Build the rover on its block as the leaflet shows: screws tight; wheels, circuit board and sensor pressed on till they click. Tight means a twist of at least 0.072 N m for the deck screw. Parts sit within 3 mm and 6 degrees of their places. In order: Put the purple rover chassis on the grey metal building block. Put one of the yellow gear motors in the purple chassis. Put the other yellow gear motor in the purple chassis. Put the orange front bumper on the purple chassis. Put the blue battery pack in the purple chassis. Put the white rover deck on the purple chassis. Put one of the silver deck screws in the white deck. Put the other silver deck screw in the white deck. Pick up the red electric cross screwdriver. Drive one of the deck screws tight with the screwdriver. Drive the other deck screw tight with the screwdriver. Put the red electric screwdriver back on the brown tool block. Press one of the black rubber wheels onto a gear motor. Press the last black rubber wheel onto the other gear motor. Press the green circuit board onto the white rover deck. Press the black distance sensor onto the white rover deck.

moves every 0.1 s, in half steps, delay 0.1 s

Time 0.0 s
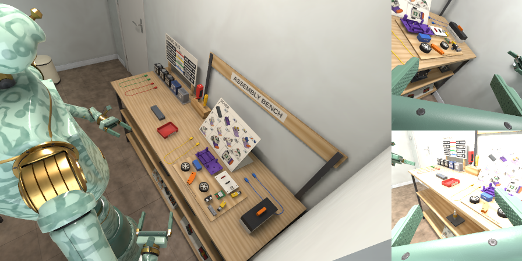C548 R480731333504507600598481497110e471660254 L418735445591518463474456414110e332673429

hold
B501500499
B505500496
B510499493
B514499489
B519498485
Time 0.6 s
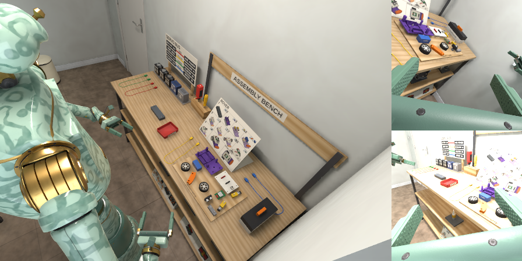C548 R482731334506507600598481495110e472660254 L423735446590518461472456414110e337673433

B523498482
B527497480
B530497477
B532497475
B534497473
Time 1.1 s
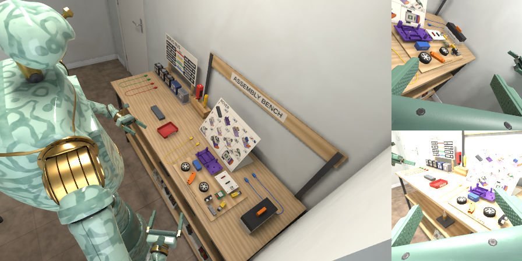C548 R494731334514507599597481488110e477660256 L444735451587518454465456417110e357673444

B536496472
B537496472
B536496472
B535497473
B534497474
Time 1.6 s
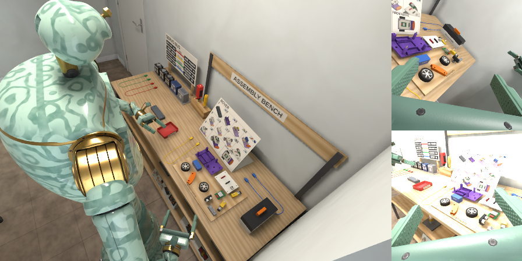C548 R509731334524507597596481478110e484660257 L471735455582518445457456421110e384673457

B532497475
B529497477
B526497480
B522498483
B518499487
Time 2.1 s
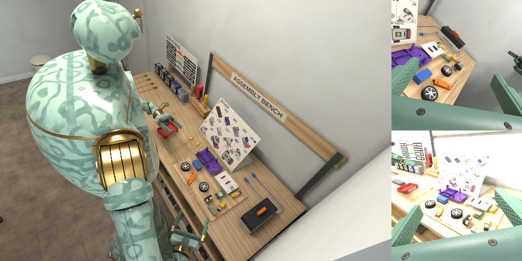C548 R521731332532507595594481470110e490660258 L493735456577518439451456425110e406673465

B513499490
B508499493
hold
hold
hold
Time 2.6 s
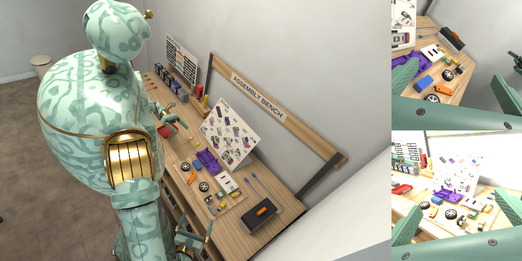C548 R524731331534507594593481468110e491660258 L498735456576518437449456426110e412673467

hold
hold
hold
hold
hold
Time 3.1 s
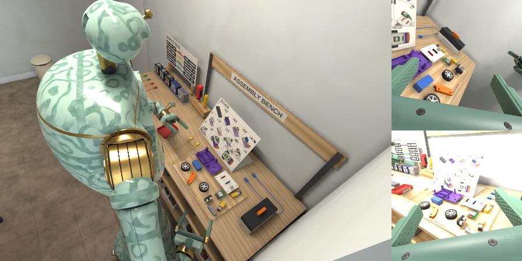C548 R524731332534507594593481468110e491660258 L498735456576518437449456426110e411673467

L524502490510502505500
L550506480523504510500
L570506475531508514500
L575506473534510515500
L575506473536510514500
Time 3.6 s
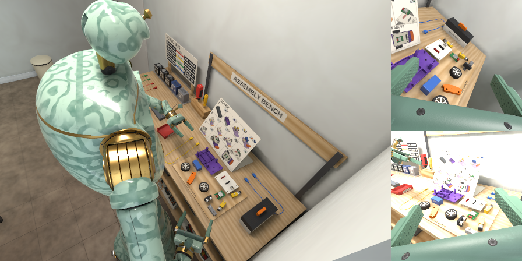C548 R523731331534507594593481468110e491660258 L511737451570537439448468421110e416673470

L575506473536510514500
L575506473534510515500
L574506475533512517500
L574506475533514517500
L574504475533514517500
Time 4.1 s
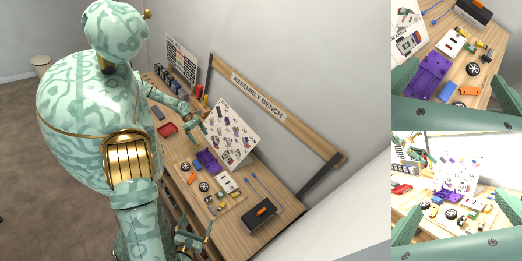C548 R523731332534507594593481468110e491660258 L531738443557563448442486420110e436669476

L573504473533514517500
L570504477531516518500
L563502480526514516500
L548500485520510512500
L526500490511506506500
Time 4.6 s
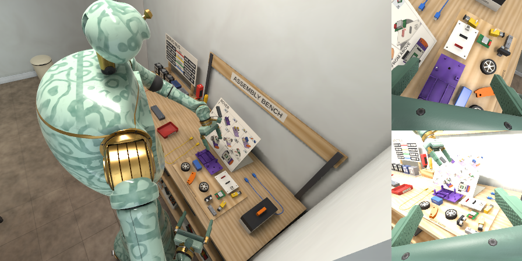C548 R524732331534507594593481468110e491660258 L549739437541581459433497426110e461664472

hold
hold
L498498501500500500500
hold
hold
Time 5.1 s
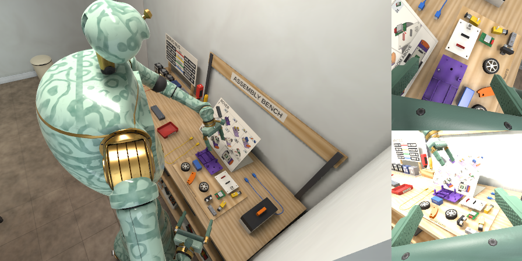C548 R523731332534507594593481468110e491660258 L550739437540583460432497426110e463664471

R500502500 Le497506499
R498506501
R498508501e502510499 Le497510503
R500510500e502512499
R500514500e501514497 Le497512510
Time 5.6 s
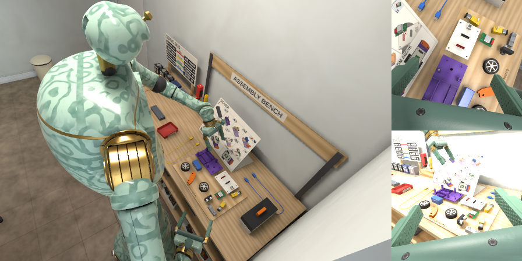C548 R523733332534507594593481468110e491662258 L550740437540583460433497426110e462666471

R500516500e500516500 Le497510510
R500518500e500518500 L498498501e498512512
R500520500e502522499 L500496500e498514512
R500524500e502524499 Le498516512
R499526498e502526499 Le497518514
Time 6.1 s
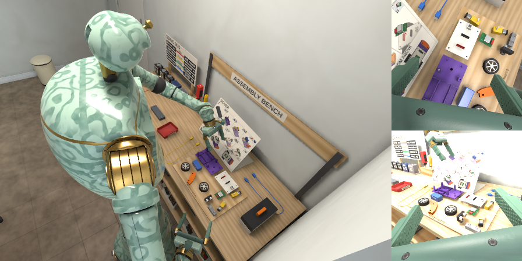C548 R524739332534507594593481468110e492668258 L550739437540583460433497426110e461669475

R499528498e500528500 Le497518514
R498530501e500530500 Le499520513
R498532501e500532500 Le499520513
R500534500e502534499 Le500522515
R500536500e502536499 Le500524515
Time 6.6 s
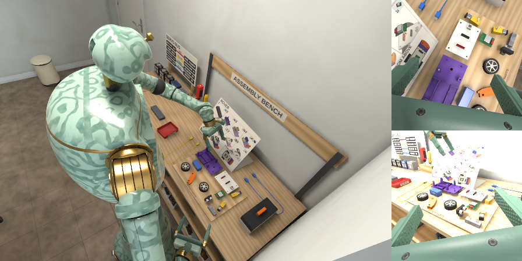C548 R523747331534507594593481468110e492676258 L550739437540583460433498426110e460675478

R500536500e501538497 Le500524515
R498538501e499538498 Le500524515
R498540501e500540500 L500498500e501526514
R500542500e501542502 Le501526514
R500544500e501542502 Le503526514
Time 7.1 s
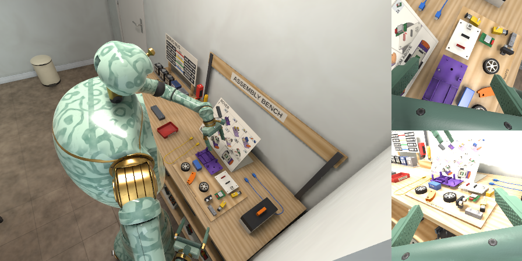C548 R523758332534507594593481468110e492687258 L550739437540583461433498426110e460681483

R500544500e501544502 Le503526514
R500544500e501544502 Le503526514
R500546500e501544504 Le503526514
R500548500e501546504 L500498500e504526511
R500548500e501546504 Le504526511
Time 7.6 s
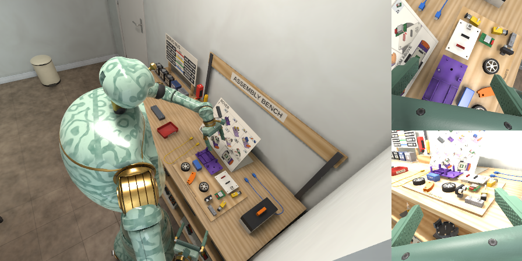C548 R523771332534507594593481468110e492699259 L550739437540583461433498426110e460688486

R499542498e502542499 Le506524510
R499540498e502540499 Le506524510
R500540500e502540499 Le506524510
R500542500e503542501 L499500498e506526510
R500542500e503542501 Le508526510
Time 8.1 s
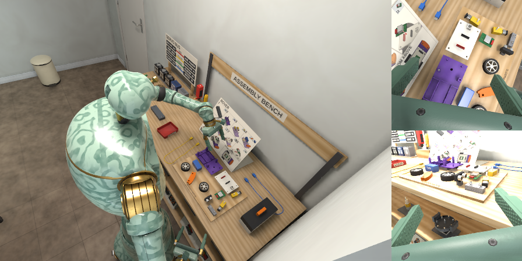C548 R523782331534507594593481468110e493710260 L550739437540583461433498426110e462695489

R500540500e504540499 Le508524510
R500542500e502542499 Le508524510
R498542501e502542499 Le508526510
R498542501e504542499 Le510526509
R500542500e504542499 Le510526509
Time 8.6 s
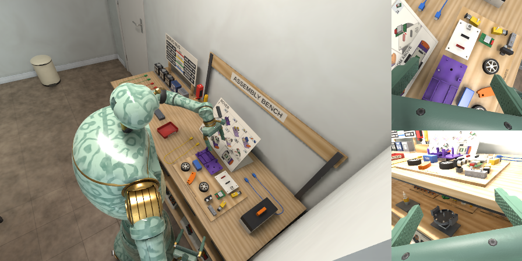C548 R523794332534507594593481468110e494721260 L550739437540583461433498426110e463702492

R499542498e504542500 Le510526509
R499542498e504542500 Le510524509
R500542500e504540500 Le512524508
R500540500e504540499 Le512524508
R500538500e503538497 Le514524508
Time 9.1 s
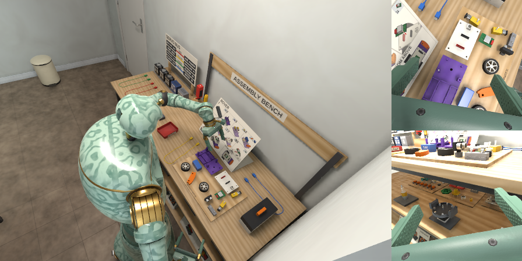C548 R523805331534507594593481468110e495733259 L550739437540583461433498426110e466708495

R498536501e505536496 Le514526508
R498534501e507536495 Le514526508
R500532500e505534496 L499500498e513522506
R502500495 L502506495e499504498
hold
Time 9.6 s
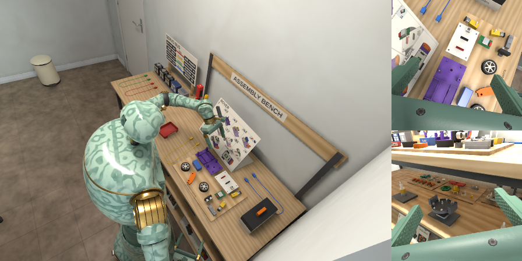C548 R524809331534507594593481468110e495737259 L549736437541583461433498426110e468711496

hold
hold
hold
R494502502500514500500
R490502506500526500500
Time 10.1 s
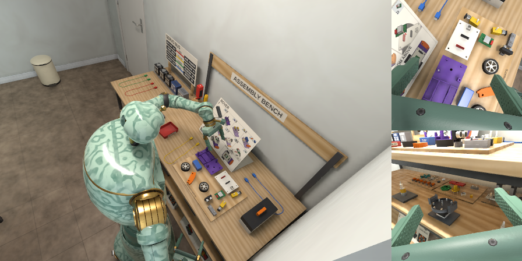C548 R523810331535507594593481467110e495738259 L550739437540583461433498426110e468712496

R504500499500500500500 L499498498
hold
R501500497
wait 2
R501498497
R502488499e500490500 L501488497e499482503
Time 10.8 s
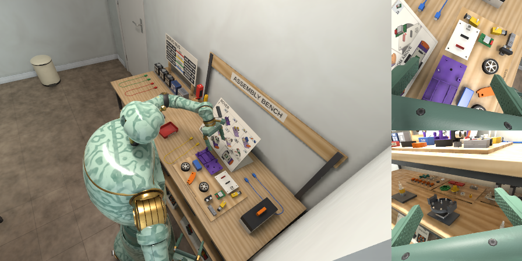C548 R523810331535507594593481467110e495738259 L550739437540583461433498426110e468712496

R502472499e498474501 L501472497e497458503
R499458498e498460501 L499456498e494442502
R497454499e498456501 L496452501e494438502
R498456501e498458501 L499456503e494442500
R500466500e497466503 L501468502e496454500
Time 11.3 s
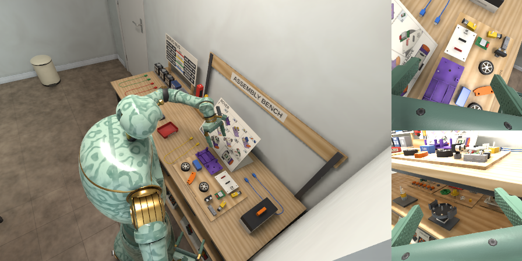C548 R524799331535507593592481467110e495727258 L550728437540583461433498426110e467698496

R500484500e500482504 L500484500e498472501
hold
hold
hold
hold
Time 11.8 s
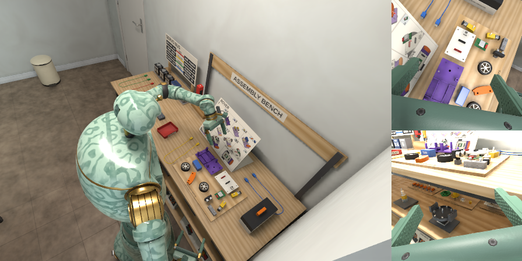C548 R524797331535507593593481467110e495725259 L550726437540583461433497426110e467694496

R493500505500514500500
R488502509500528500500
R485504510500532500500
R485504510500532500500
R485504510500532500500
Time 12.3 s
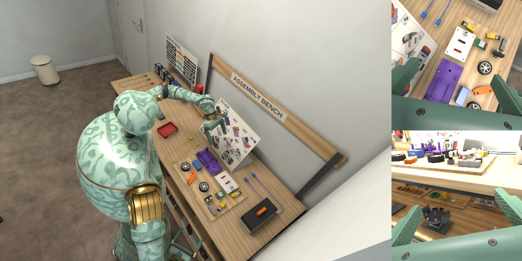C548 R521798333554507584583481448110e487728259 L550726437540583461432498426110e467694496

R484504508500534500500
R486504508500534500500
R484502508500532500500
R484502508500532500500
R485504506500530500500
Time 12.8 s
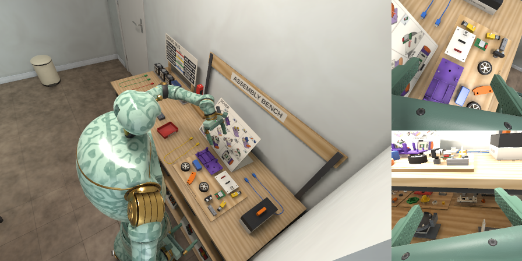C548 R517799335576507564564481426110e473733263 L550726437540583461432498426110e467694496

R491502504500520500500
hold
hold
R500500500
L500500500
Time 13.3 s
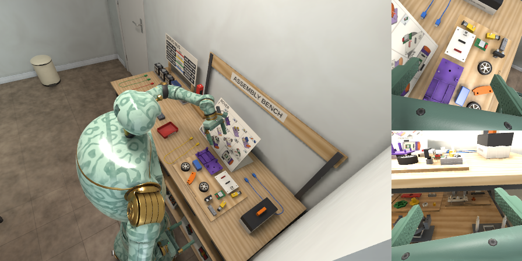C548 R516800336582507557557481420110e469735266 L550726437540583461432498426110e467694496

R498508501e502508499 L500508500e501506502
R500522500e502522499 L500524500e501520504
R500538500e503536501 L500538500e501536504
R500550500e504544505 L502548499e501544504
R500554500e504548509 L500554500e501548504
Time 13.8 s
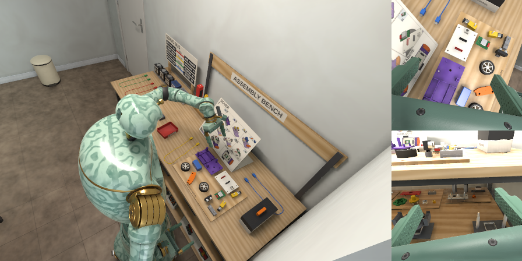C548 R516808336582507557557481420110e470742267 L550734437540583461432497426110e467701497

R500548500e503544503 L500548500e502546506
R500542500e504542500 L500544500e504544505
R499542498e504540499 L500542500e504544505
R500544500e503542501 L500544500e504544505
R500544500e503542503 L500542500e504544505
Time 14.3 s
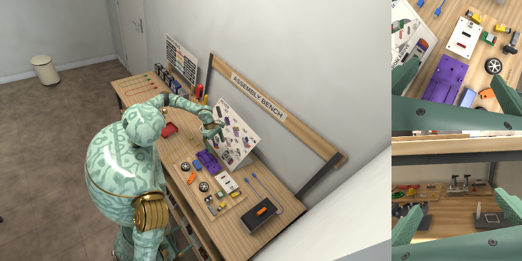C548 R516820336582507557558481420110e471754268 L550747437540583461432498426110e468713498

R500540500e504540500 L498538501e504542505
R500530500e506534493 L497528499e505538507
R500514500e505520491 Le505524507
hold
hold
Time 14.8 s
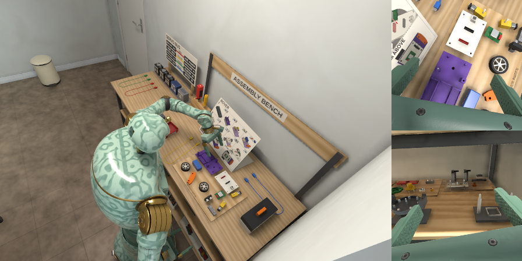C548 R516826336582507557557481420110e472761267 L550753437540583461433498426110e469721500

hold
hold
hold
Le500486504
Le499466509
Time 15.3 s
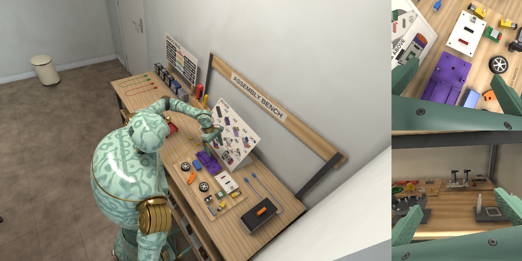C548 R516826336582507557557481420110e472761267 L550753437540583461432497426110e469720500

Le500454511
Le501452508
Le502452506
L500498500e498448507
Le501456504
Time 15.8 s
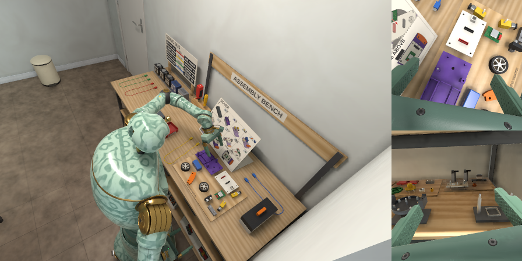C548 R516826336582507557557481420110e472761267 L550753437540583461432498426110e469707502

hold
hold
hold
L498522505509506505493
L498544512518512512500
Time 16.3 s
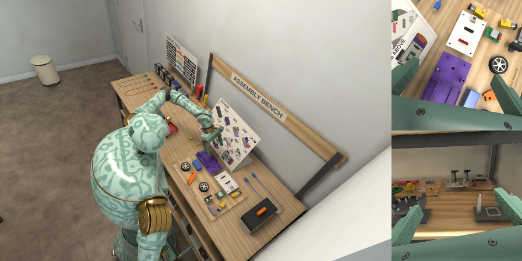C548 R516826336582507557557481420110e472761267 L549755437538584462431498427105e470704502

L501554513523516515500
L500552511524516516500
L497552510522516517500
L495552510519516516500
L497552508516514513500
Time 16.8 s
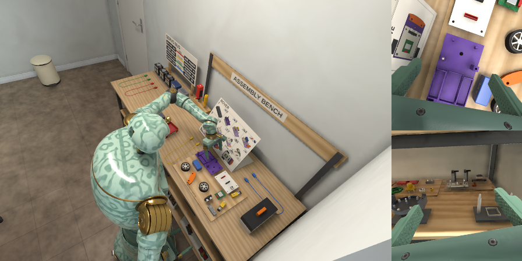C548 R516826336582507557557481420110e472761267 L549769441520595475421501438103e480704496

L498546505513510510500
L498528501
hold
L498500501500500500500
hold
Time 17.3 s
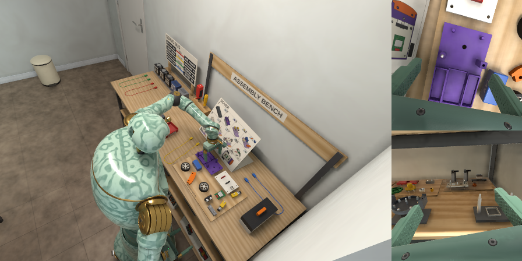C548 R516826336582507557557481420110e472761267 L549776441515597480418500442103e484706494

hold
L492520497
L487544494502502499500
L488554496
L493548498500502500500
